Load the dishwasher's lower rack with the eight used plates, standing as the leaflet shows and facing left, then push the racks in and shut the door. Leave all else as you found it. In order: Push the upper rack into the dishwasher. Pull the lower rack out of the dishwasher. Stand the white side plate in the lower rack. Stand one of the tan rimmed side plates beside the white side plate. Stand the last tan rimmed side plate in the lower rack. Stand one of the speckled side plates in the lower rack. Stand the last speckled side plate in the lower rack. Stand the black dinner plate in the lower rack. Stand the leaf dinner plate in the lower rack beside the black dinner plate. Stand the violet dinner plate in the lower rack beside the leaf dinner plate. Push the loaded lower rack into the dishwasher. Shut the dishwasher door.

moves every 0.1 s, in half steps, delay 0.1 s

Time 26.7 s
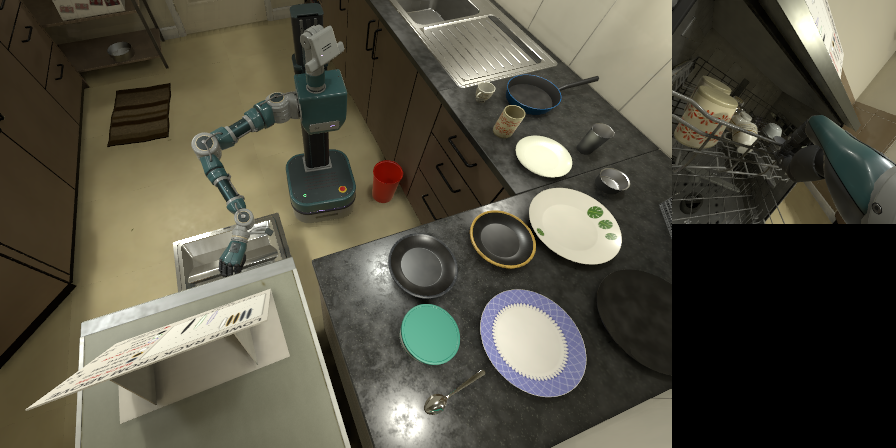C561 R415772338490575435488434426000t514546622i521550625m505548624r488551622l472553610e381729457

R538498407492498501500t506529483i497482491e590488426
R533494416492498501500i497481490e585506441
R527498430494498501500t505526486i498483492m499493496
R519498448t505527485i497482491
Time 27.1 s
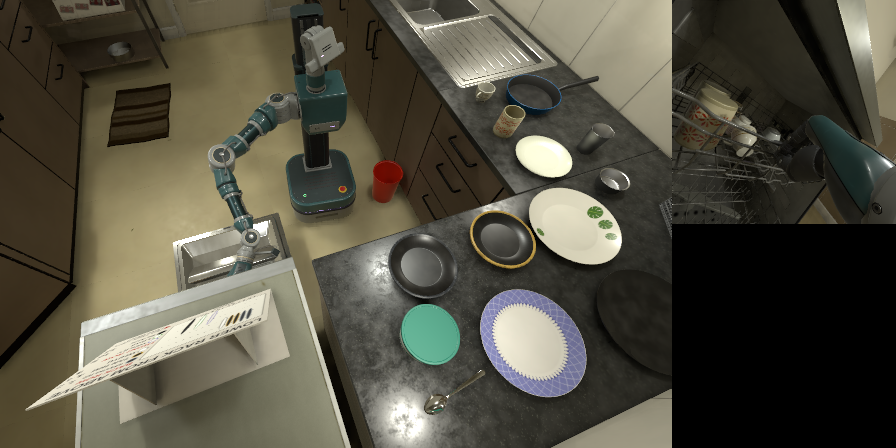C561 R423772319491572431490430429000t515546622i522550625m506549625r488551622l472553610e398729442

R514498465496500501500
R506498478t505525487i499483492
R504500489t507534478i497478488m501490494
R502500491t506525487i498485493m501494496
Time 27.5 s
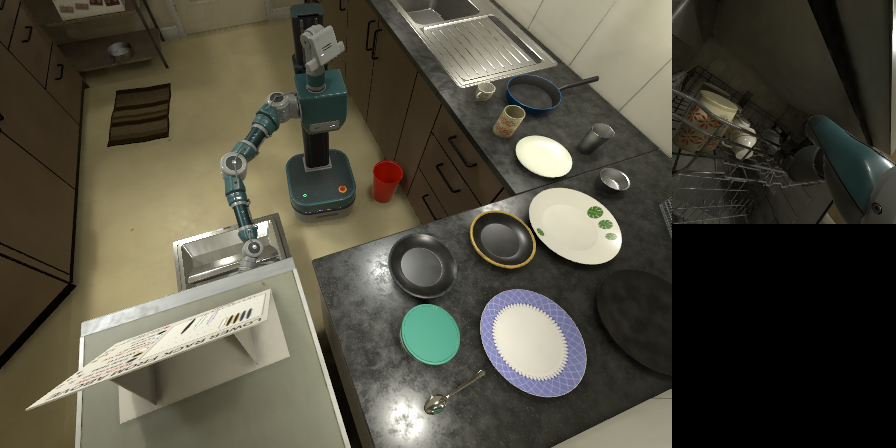C561 R425771310491570429491428431000t513546622i521548625m504548624r488551622l472553610e408732437

Rt506525487i499486493
Rt508534478i497481489m501491495
Rt506526486i498486493m500494497
R505502495t507534478i497480489m500492495
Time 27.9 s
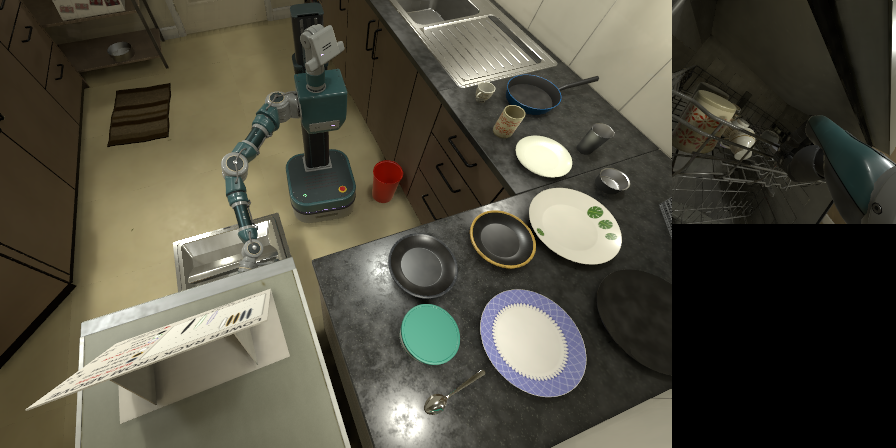C561 R425771310490569428490428431000t513546622i521548625m505547624r488551622l472553610e408733437

R506502501i497480489
R502504510
R497506527
R488506547t508531480
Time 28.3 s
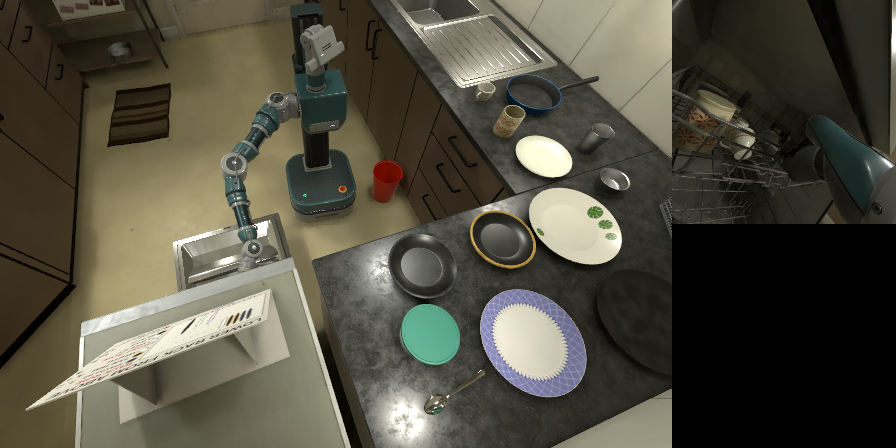C561 R425772310491569429490428431000t513548621i521547624m503549624r488551622l472553610e407733437

R476506570502500502500t506523488i498487493m501494496r500501500l500501500e432486537
R471514585506500501500t504506498i499498498m501500499r500503500l500503500e425482547
R463532594514502499500t502487503i500510501m500509501r500508500l500507500e426486553
R459550597524502498500t502491503i500505500m501505501r500503500l501503500e431488556
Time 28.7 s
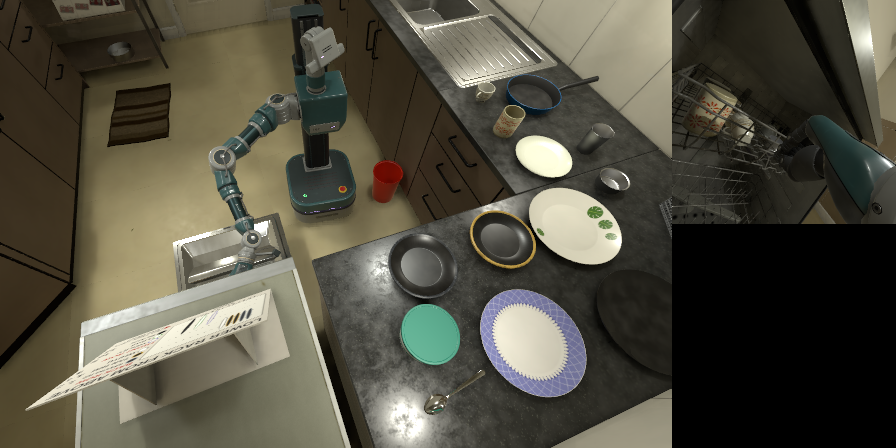C561 R421774323490571430491429430000t513548621i522550625m503550624r488552622l472554610e394730445

R458570591534502496500t502486503i500508500m500509501r500507500l500506500e446490547
R460584581540502495500t501494501i499503500m501503500r500502500l500502500e462492536
R462590570542500494500t500492500i499508500m500507500r500507500l500506500
R465594562540500495500t500498500i500502500m500502500r500502500l500502500
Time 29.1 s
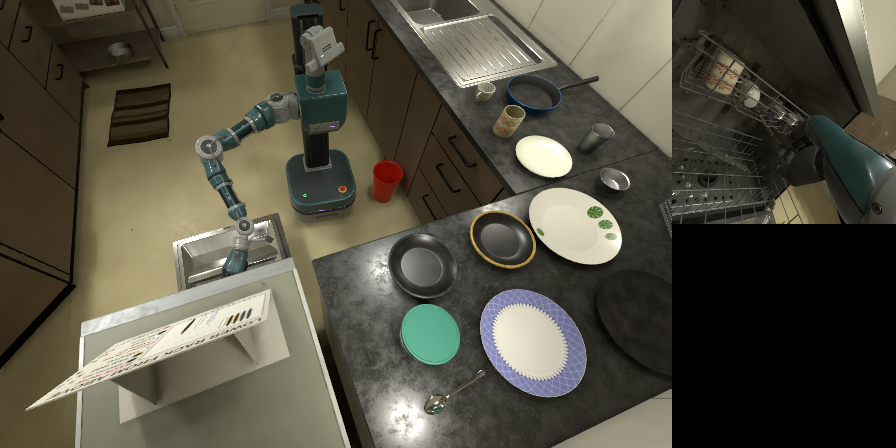C561 R412788342491584447488446417007t515536624i521558625m504558625r488559622l472560610e382728455

R467602553537498493500t500493500i500506500m500506500r500506500l500507500
R470606544533498494500t500497500i500502500m500502500r500502500l500503500
R476600533526498495500t500492500i500507500m500507500r500507500l500508500
R486584523518500497500t500498500i500502500m500502500r500502500l500502499
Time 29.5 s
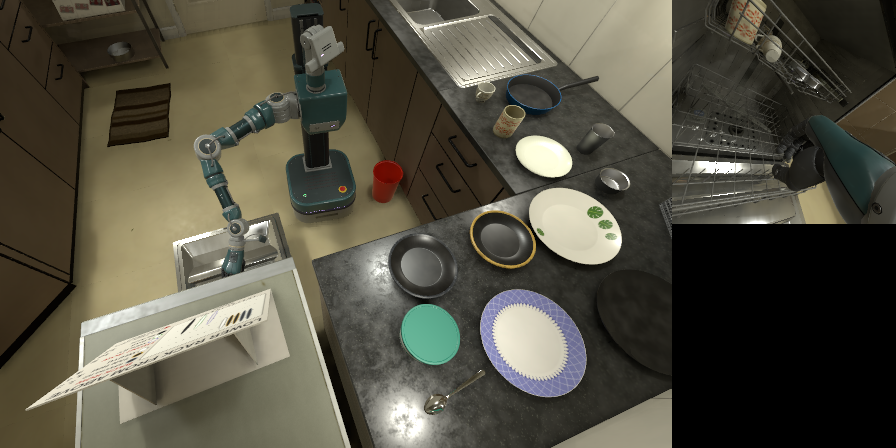C561 R405810354496596471487471405018t515530624i521563625m504563625r488564622l472566610e380730457

R492560514512500498500t500494500i500507500m500507500r500507500l500507499
R497534507t500490500i500510500m500510500r500510500l500510500
R498514502t500487500i500513500m500513500r500512500l501511500
Ri500510500m500510500r500510500l501508500
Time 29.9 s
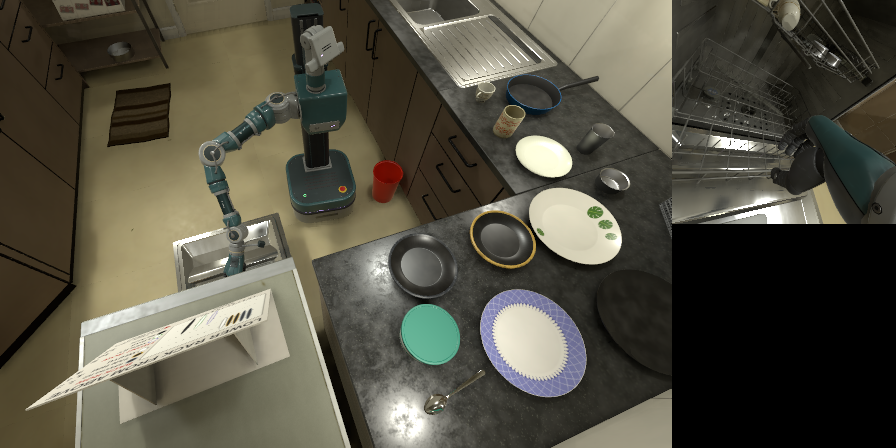C561 R403825358498598480487480403036t515521624i521573625m504573625r488573622l472576609e383734455

Rt500494500l500505500
hold
R500504502
R500530502
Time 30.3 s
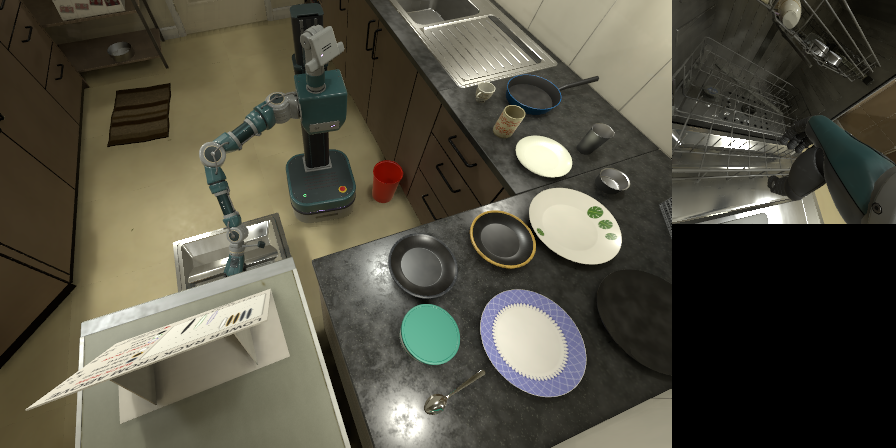C561 R403825358498598480487480403051t515514624i521580625m504580625r488581622l472582609e383734455

R500558502
R502572500
R500574500
R502572502
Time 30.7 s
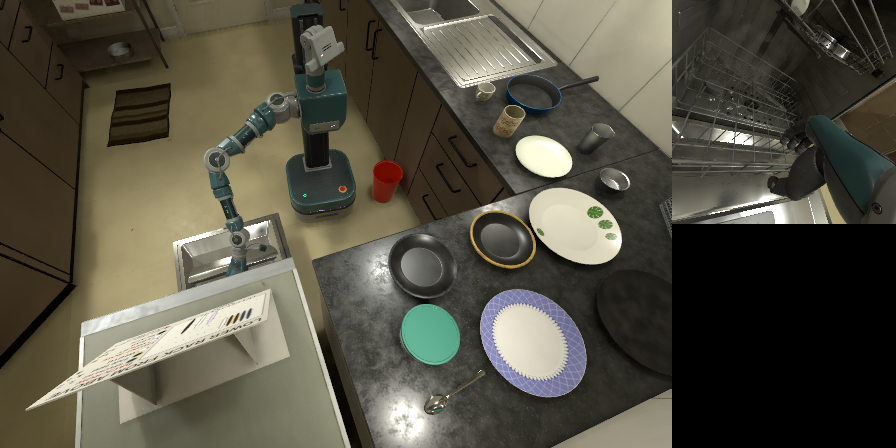C561 R403835358498598481487480403052t515513624i521580625m504580625r488581622l472583609e386742453

R501566504
R497548515
R491530528e494520511
R487514539r500496499
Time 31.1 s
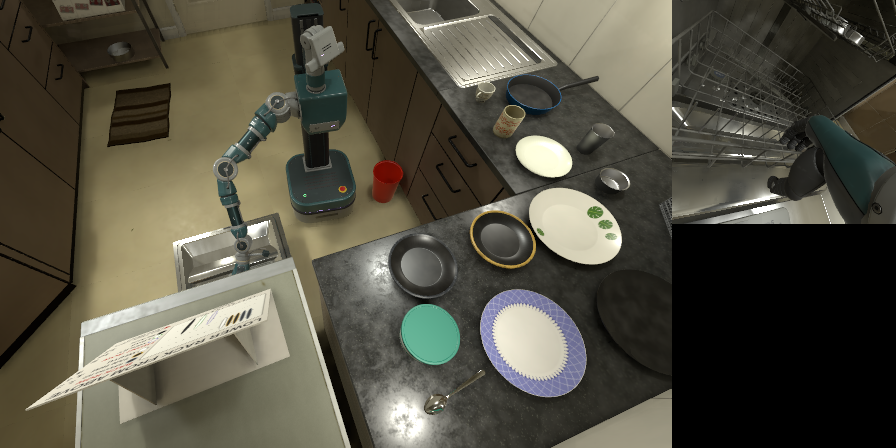C561 R403849358498598480487480403052t515513624i521580625m504580625r487585622l472583609e391752452

R481510550r500493499l500498500
R475510572r500491499l500497500
R468510591r500490500l500496500
R464510602r499488500
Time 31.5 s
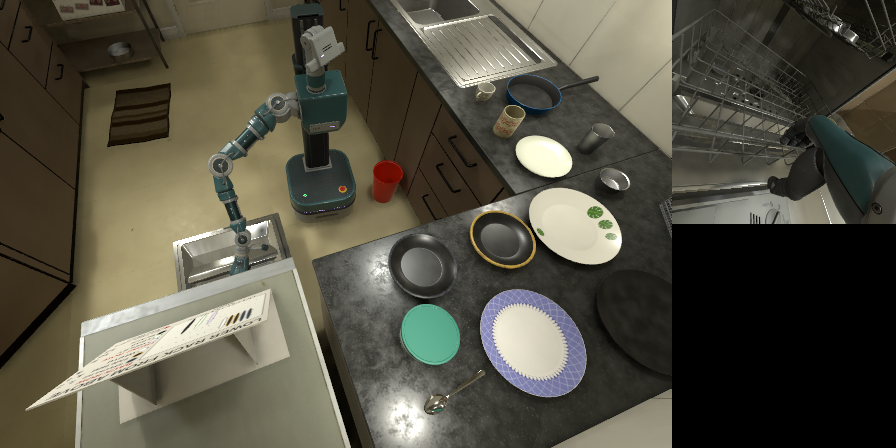C561 R400850367497598479488479403052t515513624i521580625m504580625r488587621l473586609e384752459

R463512605r499488499l499496501
R463512605r499488499l499496501e455478561
R463512607r499488499e460474558
R463512607l499497501e464472558
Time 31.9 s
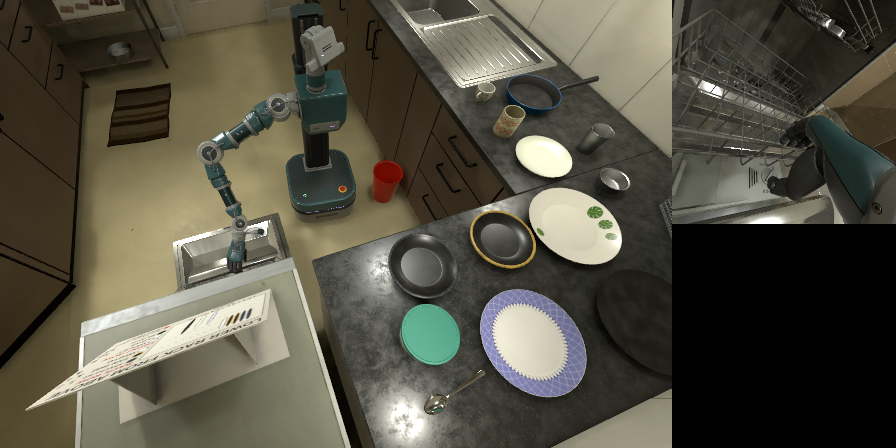C561 R392850387496597478488477403052t515513624i521580625m504580625r488584622l473583609e372749473

R463512607r499488499
R465512604
R465512604r500488498
R463512607
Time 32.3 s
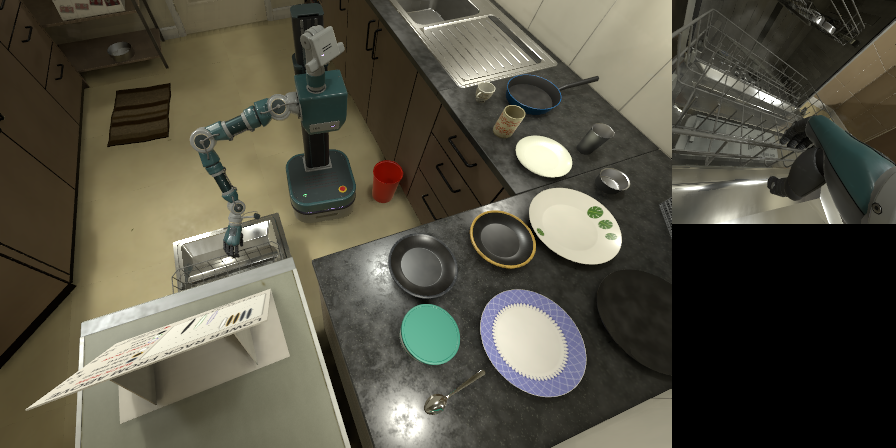C561 R385850407495597478488477403052t515513624i521580625m504580625r487582622l473582609e365742485

R463514605l499499501
R471514583l499500501
R479512561r499488498
R484512546
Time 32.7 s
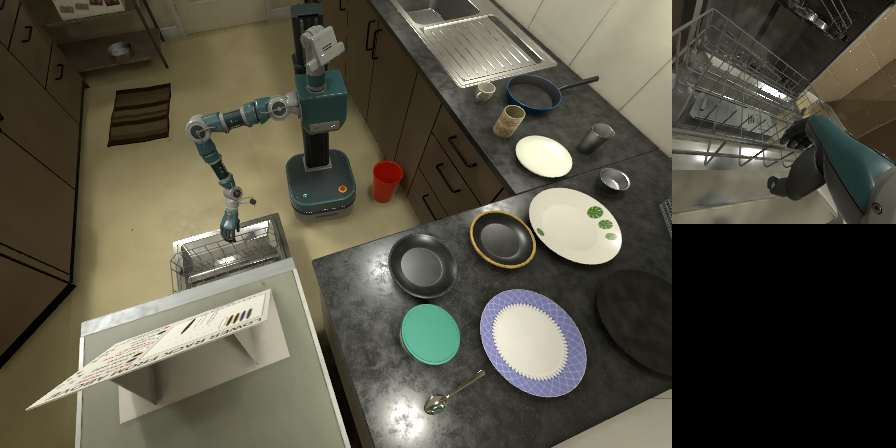C561 R378849426495597477488477403052t515513624i521580625m504580625r488581622l473580610e362736493

R485512541l498502500
R487514541
R489512537l498502499
R495504517l498502499
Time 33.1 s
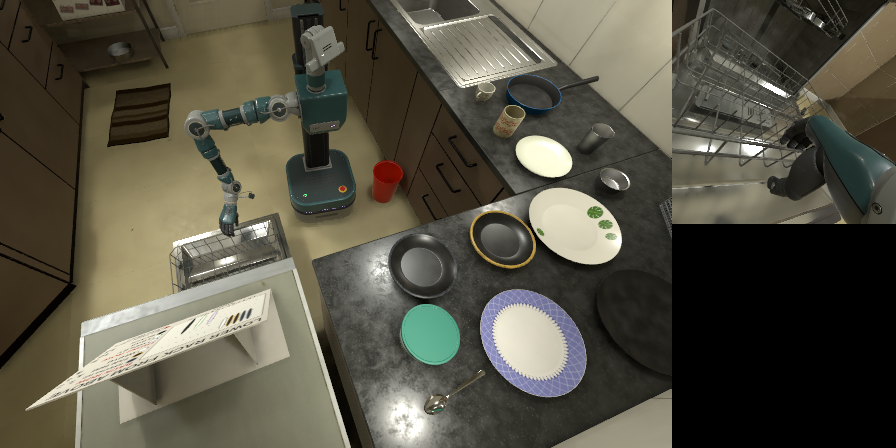C561 R375849434495597477488477403052t515513624i521580625m504580625r488582622l473581610e361733495

R503492495r499487497l498503499
R508470488
R511446492
R510426498l501500500
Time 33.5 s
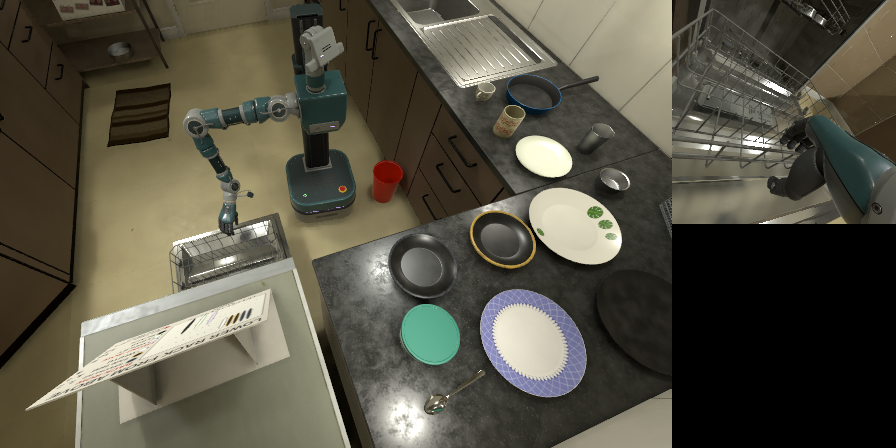C561 R376848434497598480488480403052t515513624i521580625m504580625r486578621l471584609e360731496

R511422502r500504501l501499500
R513426502r501510502
R513434502r501510502e499458539
R508458500r501507501
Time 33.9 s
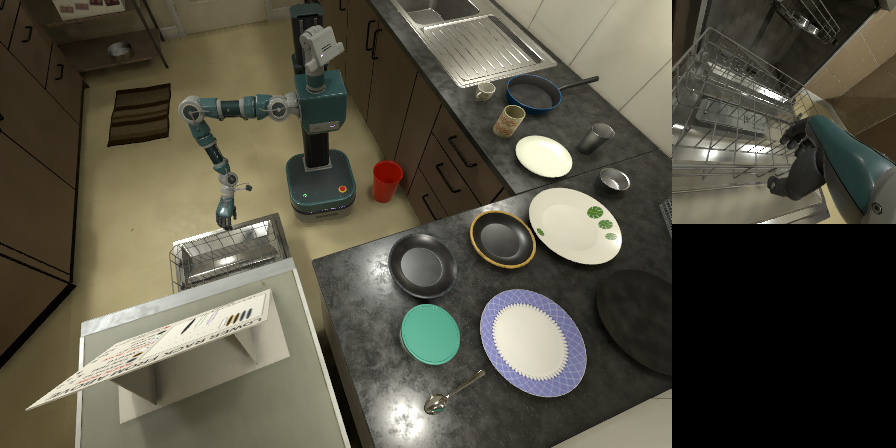C561 R377833435497598480487480403052t515513624i521580625m504580625r487574620l472583609e359720504

hold
hold
hold
hold
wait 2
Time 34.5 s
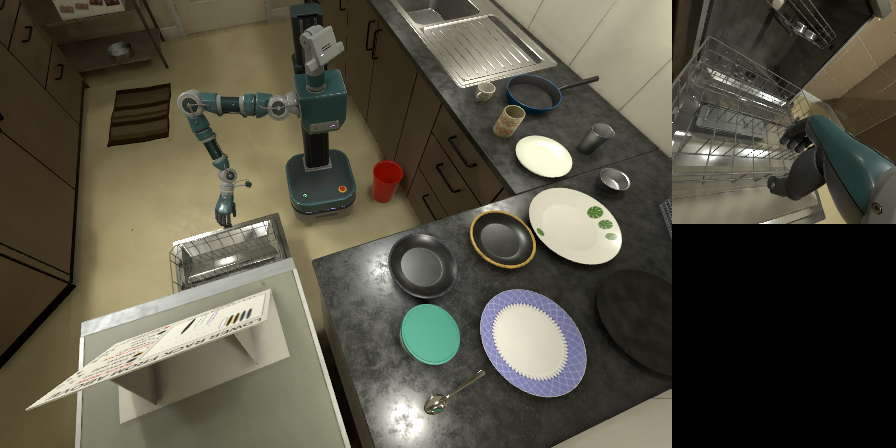C561 R379827434498598480487480403052t515513624i521580625m504580625r488581621l472583609e359716507

R500500498
hold
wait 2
R509496496500498500500
R523492492
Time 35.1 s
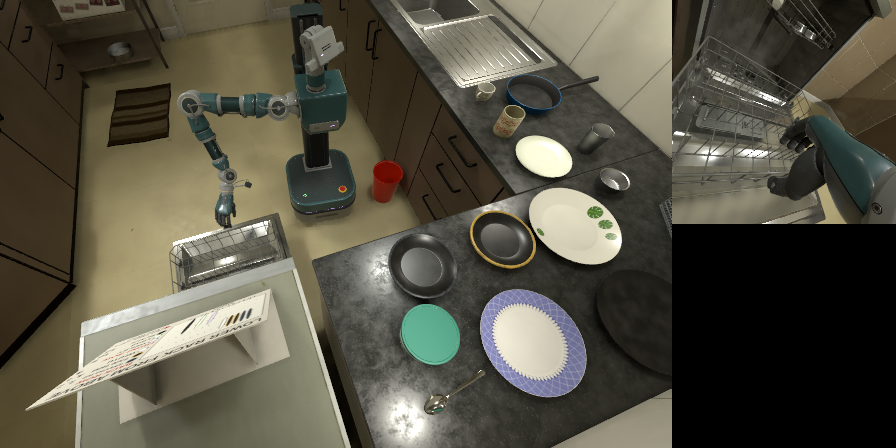C561 R378828434498598480487480403052t515513624i521580625m504580625r488581621l472583609e359717507

R546486483502494502500
R569480475504490501500
R589472467504488501500
R601468465502486502500t500502500i500498500m500498500r500498500l500498500
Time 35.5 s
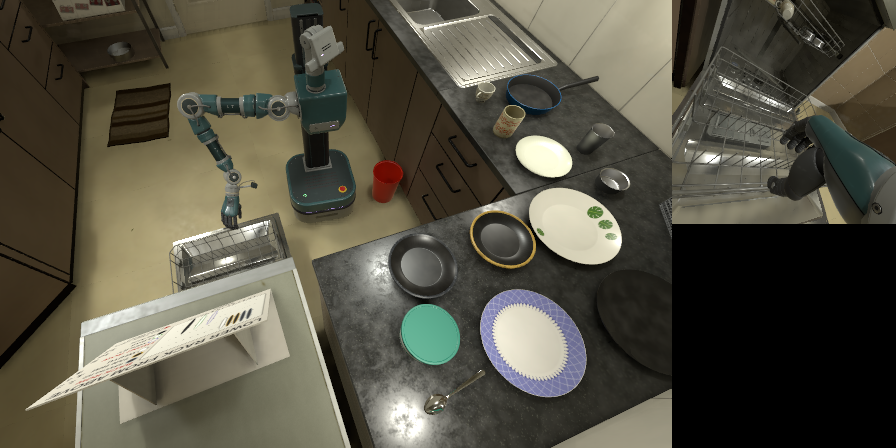C561 R389824430498598482492482402052t515513624i521580625m504580625r488581621l472583609e360717505

R611462463503482504500t501506500i500497500
R618458466502480502500t500503500i500498500l500496500
R625454470504478501500t500506499i500497500m500498500r500497500
R628452476504478499500t501516497i500492499m500495499r500495500l500496500
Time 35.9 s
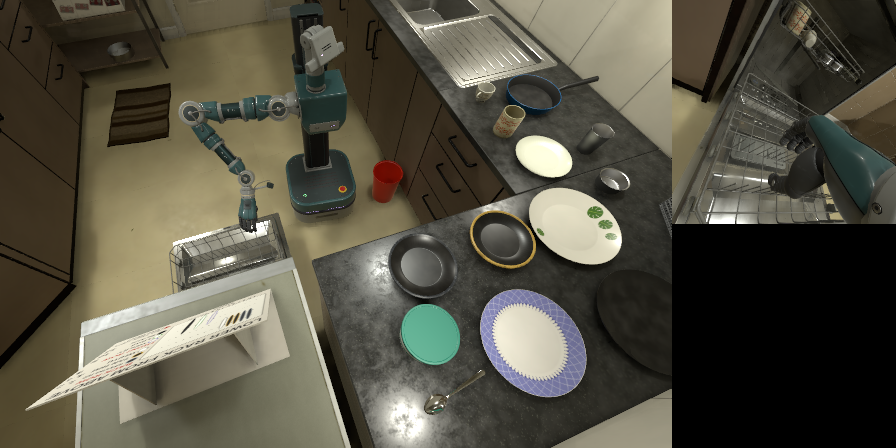C561 R413816423499599484505484401046t515517624i521578625m504579625r488579621l472580609e360723499

R629452482502476500500t500502500i500496500m500496500
R627450484502476500500t501509499i500495500m500497500r500495500l500496500
R626448489502476498500t499495502i500500501r500499500
R624444491501474496500t500501500i500499500r500495500l500495500
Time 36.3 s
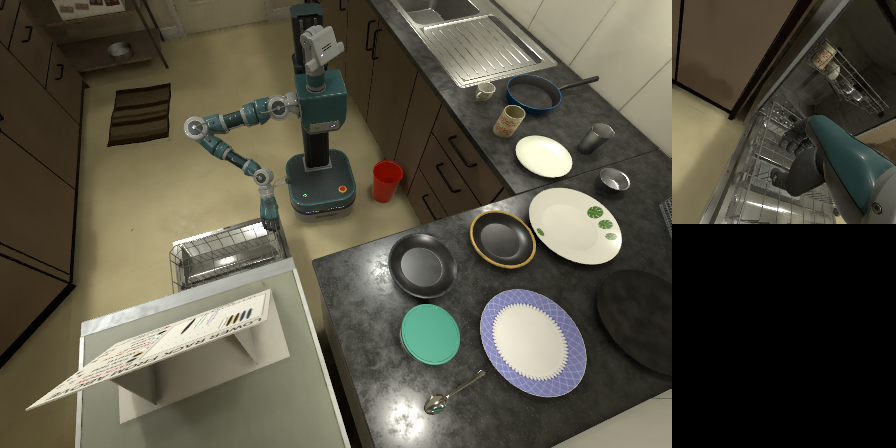C561 R440806419502599487522487403032t516526623i521572625m504574625r488574621l472576609e363736488

R621440494499474496500t501514497i500492499m500495499
R619434496499474496500t500503500i500495500m500495500l500495500e546536422
R615428503501472494500r500497500
R611422506501472494500m500496501
